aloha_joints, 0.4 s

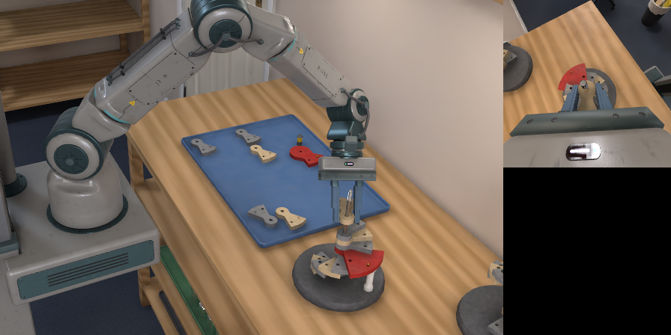R joints 31 40 19 98 -53 65 -46, 515 -273 169, -25 -52 -82, -90 44 0, 30. Torso joints 555. Base. Camera -186 -1152 1024, 40 73 -56, 89 -46 3
[0.541, 0.699, 0.334, 1.707, -0.929, 1.131, -0.809, 0.28, 0.555, 0.000, 0.000, 0.000]

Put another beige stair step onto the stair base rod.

[0.535, 0.722, 0.322, 1.715, -0.944, 1.108, -0.785, 0.19, 0.555, 0.000, 0.000, 0.000]
